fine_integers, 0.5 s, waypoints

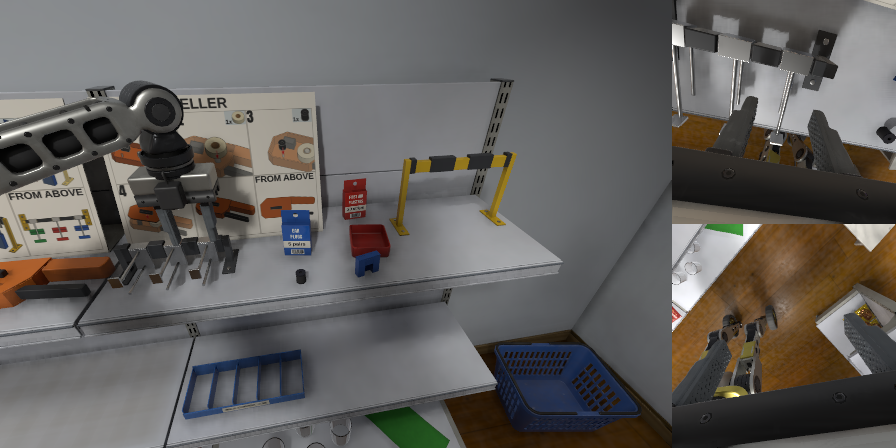R 389 -384 245, 0 0 -100, 0 -100 0, 110. L 428 400 98, 3 1 -100, 50 -87 0, 50. Base. Head 20 32. Camera 124 30 378, 80 29 -53, 34 -94 0
38853,-38400,24498,-31412,8,-3,11000,42756,39992,9750,-30294,-8025,-445,5019,0,0,0,3451,5601

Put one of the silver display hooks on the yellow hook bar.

38799,-38490,24534,-31409,14,-9,11000,42516,39651,7932,-30284,-8053,-437,2619,-43,-2,2,3453,5587
